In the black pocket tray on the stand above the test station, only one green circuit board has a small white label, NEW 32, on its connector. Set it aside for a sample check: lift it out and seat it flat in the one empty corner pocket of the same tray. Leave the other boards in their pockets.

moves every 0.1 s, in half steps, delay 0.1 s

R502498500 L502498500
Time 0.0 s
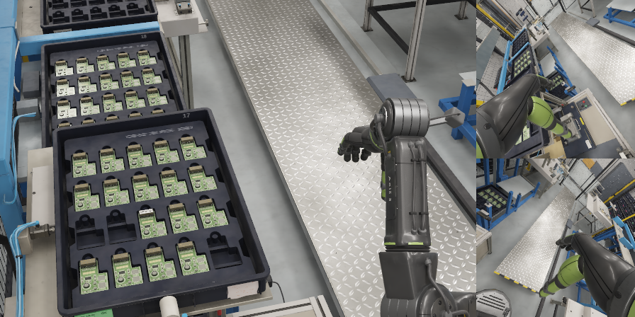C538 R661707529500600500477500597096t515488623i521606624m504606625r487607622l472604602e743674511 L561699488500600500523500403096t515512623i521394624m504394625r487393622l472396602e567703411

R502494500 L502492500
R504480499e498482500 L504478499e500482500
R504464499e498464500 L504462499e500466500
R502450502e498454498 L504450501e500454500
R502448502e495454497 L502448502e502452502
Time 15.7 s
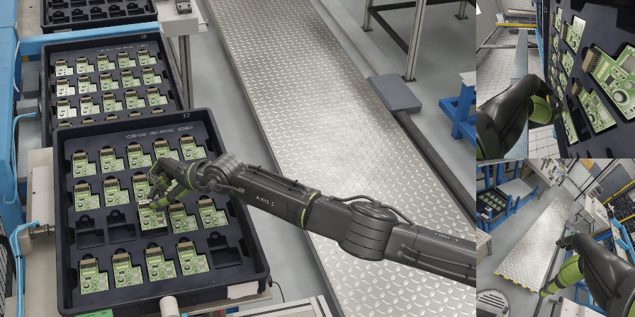C538 R661691529500600500477500597096t515488623i521606624m504606625r487607622l472604602e743657510 L453739517426566487523507403002t515465623i516441624m507455563r490457556l478458551e556707459

L520494487
L528492485
L532492483
L535492480
L537494480
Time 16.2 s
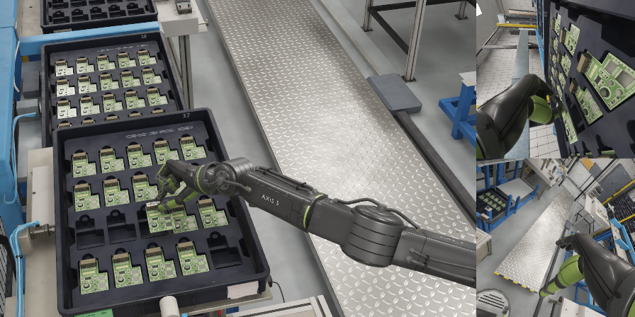C538 R661691529500600500477500597096t515488623i521606624m504606625r487607622l472604602e743657510 L458738514426566487523507403002t515465623i516441624m507455563r490457556l478458551e556700449

L540494481
L540494481e508478460
L541494479
L543494477
L543496477
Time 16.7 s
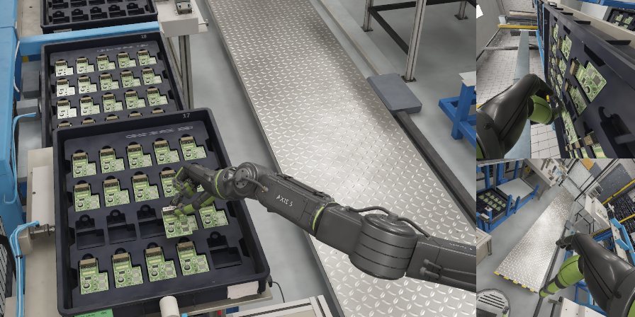C538 R661691529500600500477500597096t515488623i521606624m504606625r487607622l472604602e743657511 L468737509426566487523507403002t515465623i516441624m507455563r490457556l478458551e557694437

L541496477
L537498476
L537498478
L537498478
L535498478
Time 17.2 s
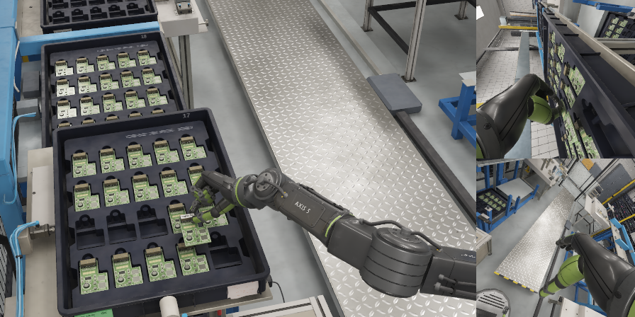C538 R661691529500600500477500597096t515488623i521606624m504606625r487607622l472604602e743657511 L477737503426566487523507403002t515465623i516441624m507455563r490457556l478458551e560691425

L533500480
L532502485
L528504485
L526504486
L524506488
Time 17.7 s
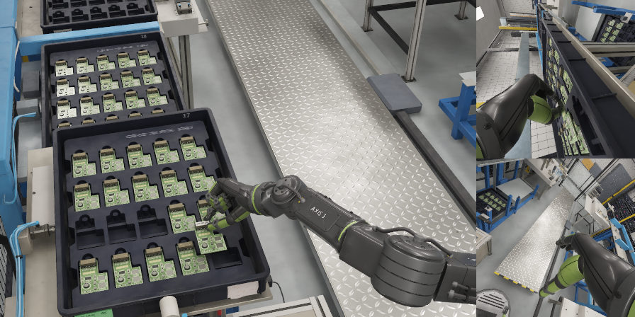C538 R661691529500600500477500597096t515488623i521606624m504606625r487607622l472604602e743657511 L484739499426566487523507403002t515465623i516441624m507455563r490457556l478458551e562688419

L523506490
L519506491
L517504491
L513504492
L511504492
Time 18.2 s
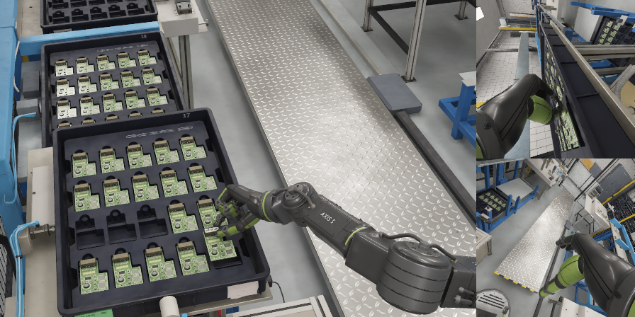C538 R661691529500600500477500597096t515488623i521606624m504606625r487607622l472604602e743657511 L489741497426566487523507403002t515465623i516441624m507455563r490457556l478458551e564688415

L509504494
L509504494
hold
L506498497
hold
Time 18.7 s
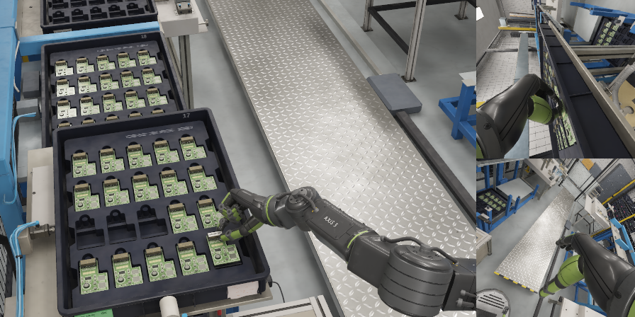C538 R661691529500600500477500597096t515488623i521606624m504606625r487607622l472604602e743657511 L490742496426566487523507403002t515465623i516441624m507455563r490457556l478458551e564688414

hold
hold
L504498497
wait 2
L504498499
hold
L506498501
hold
L504498499
L502500498
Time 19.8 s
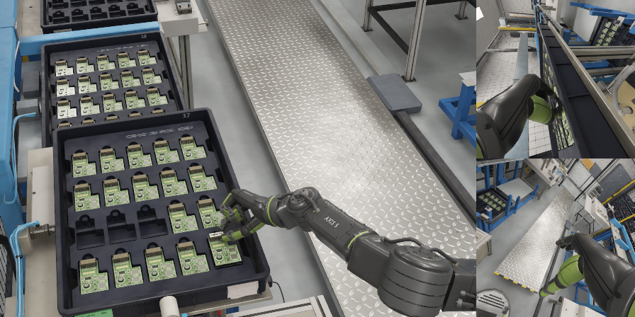C538 R661691529500600500477500597096t515488623i521606624m504606625r487607622l472604602e743657511 L491743496426566487524507403002t515465623i516441624m507455563r490457556l478458551e564688414

hold
L504500499
L504500499
L504502499
L504502499
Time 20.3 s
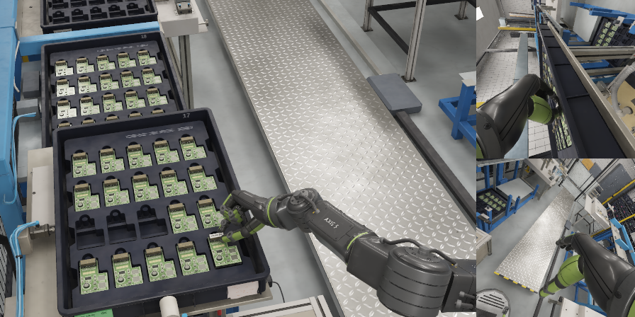C538 R661691529500600500477500597096t515488623i521606624m504606625r487607622l472604602e743657511 L491744496426566487524507403002t515465623i516441624m507455563r490457556l478458551e564689414

L504502499
L504502499
L504502499
L504502499
hold
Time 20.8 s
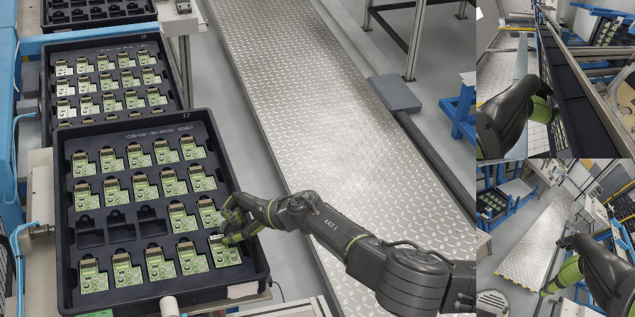C538 R661691529500600500477500597096t515488623i521606624m504606625r487607622l472604602e743657511 L491745496426566487524507403002t515465623i516441624m507455563r490457556l478458551e563690414

L502498498
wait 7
L502498498
hold
L502496500
L502496500
hold
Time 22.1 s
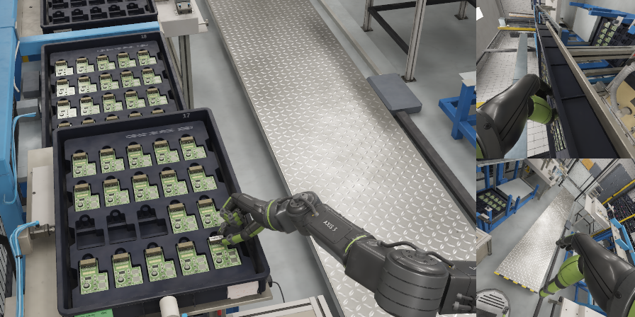C538 R661691529500600500477500597096t515488623i521606624m504606625r487607622l472604602e743657511 L491746496426566487524507403002t515465623i516441624m507455563r490457556l478458551e563690414

hold
hold
L504498497t503484494
L504500497
hold
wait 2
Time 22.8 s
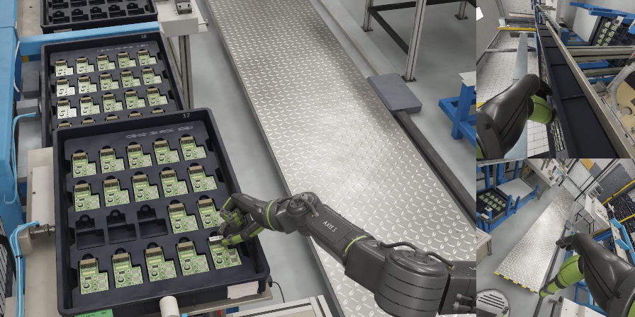C538 R661691529500600500477500597096t515488623i521606624m504606625r487607622l472604602e743657511 L491746496426566487523507403002t515464623i516441624m507455563r490457556l478458551e563691414

hold
Lt501488496i502512496
Lt501496499i501504499
L502496498t500501500i500499500
Lt500503500i500497500
L504496497t500504500i500496500
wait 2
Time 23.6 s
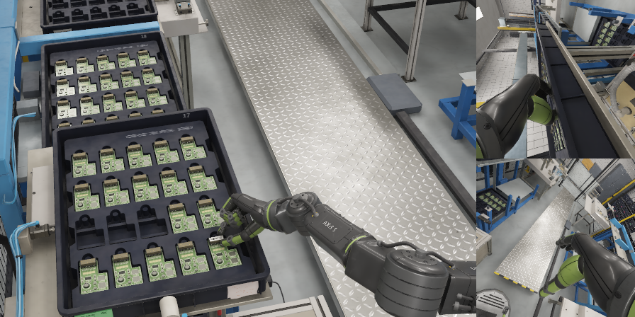C538 R661691529500600500477500597096t515488623i521606624m504606625r487607622l472604602e743657511 L491746496426566487524507403006t515467623i516438624m507455563r490457556l478458551e563691414

Li499498500
hold
Li500499500
Lt500502500m500501503r500501502l500501502
Lt500503501i500499501r500503503l500501503
Lt500504501i500498501m499500506r500502506l501503504
Lt500504501i500497501m500500503r500500504l501501505
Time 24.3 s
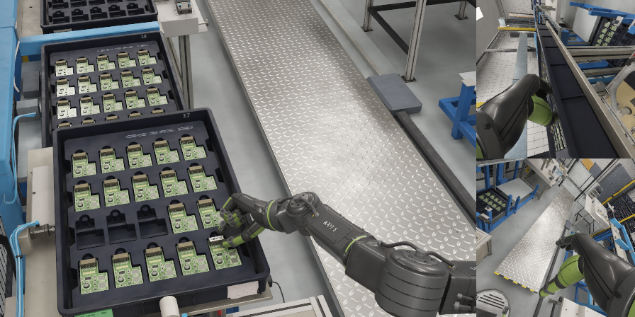C538 R661691529500600500477500597096t515488623i521606624m504606625r487607622l472604602e743657511 L491746496426566487524507403010t515470624i516435625m507456565r490459558l478459553e563690413

L502492498t500503500i500498500m500502505r500500503
L502486498t500506500i500495500m500502504r500500502l500500503
L502478500m500500505r500500502
L502474500502502498500t500505500i499495500m500500502r500500502l500500502
L504468497501502496500t500507500i499493500m500500502r500500502
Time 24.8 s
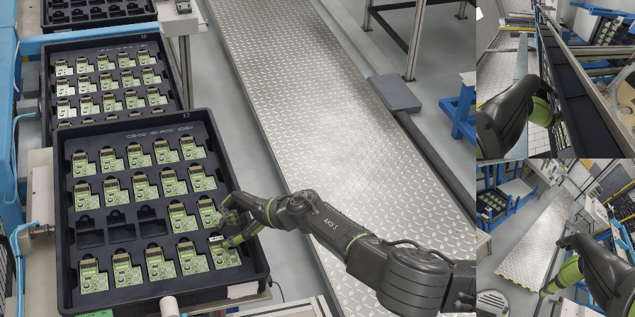C538 R661691529500600500477500597096t515488623i521606624m504606625r487607622l472604602e743657511 L491744496426566487523507403019t515477624i516429625m507457572r490460563l478461558e564689414

L508460497501500496500t500505500i500495500m500500501r500500502
L510456496501500496500t500510500i500490500e520462509
L510454496501500496500t500504500i500496500r500500501
L508454501501500496500t500513500i500488500
L509456503501500496500t500504500i500496500
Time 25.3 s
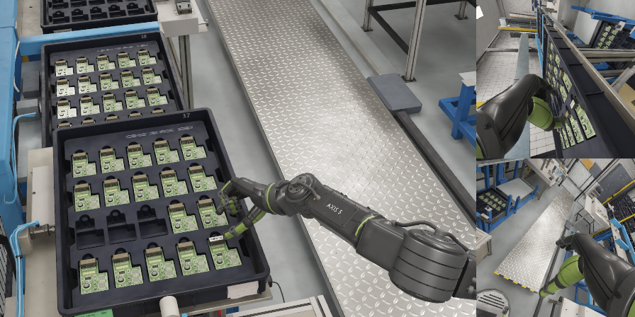C538 R661691529500600500477500597096t515488623i521606624m504606625r487607622l472604602e743657511 L492734496429569488523507403034t515487624i515419625m507457574r490460566l478461559e568680415

R502498498 L511458502501500496500t500514500i500486500
L512460502501500494500t500505500i500496500
L512462502t500514500i500486500
L513466504501502496500t500507500i500494500
L514470502t500511498i500489498
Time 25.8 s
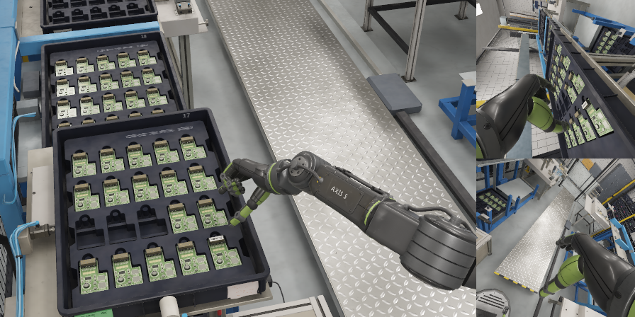C538 R661690529500600500477500597096t515488623i521606624m504606625r487607622l472604602e743657510 L494724497432572489523507403053t515500625i515407626m507457574r490460566l478461559e572675416

L514474502502500498500t500506499i500495499
L512482500t500506498i500494498
L510488500500500498500
hold
hold
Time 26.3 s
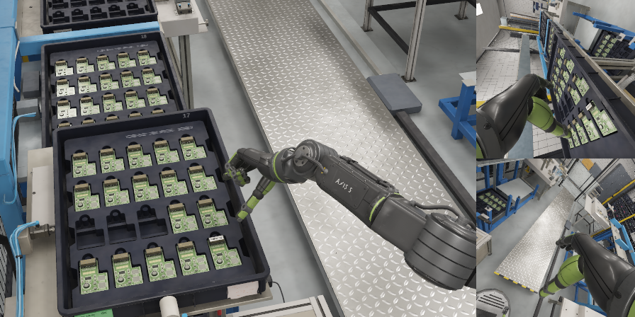C538 R661690529500600500477500597096t515488623i521606624m504606625r487607622l472604602e743657510 L497719498434574489523507403070t515511623i515397624m507457574r490460566l478461559e573674415

hold
hold
hold
hold
hold
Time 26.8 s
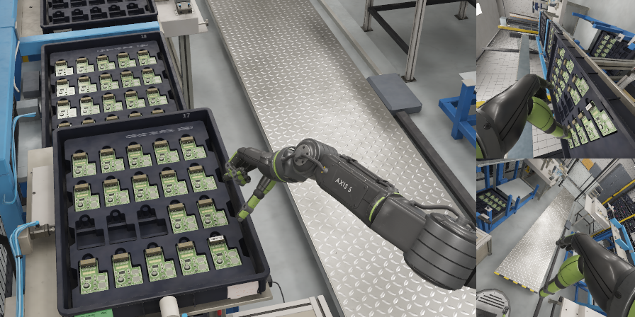C538 R661691529500600500477500597096t515488623i521606624m504606625r487607622l472604602e743657510 L497719498434574489523506403070t515512623i515398625m507457574r490460566l478461559e573674415

hold
hold
hold
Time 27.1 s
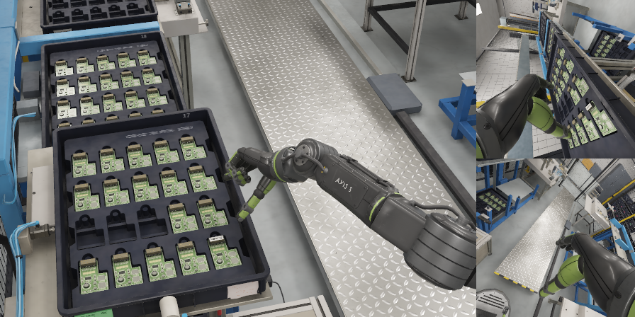C538 R661691529500600500477500597096t515488623i521606624m504606625r487607622l472604602e743657510 L497719498434574489523506403070t515512623i515398625m507457574r490460566l478461559e573674415

hold
hold
hold
hold
hold
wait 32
done
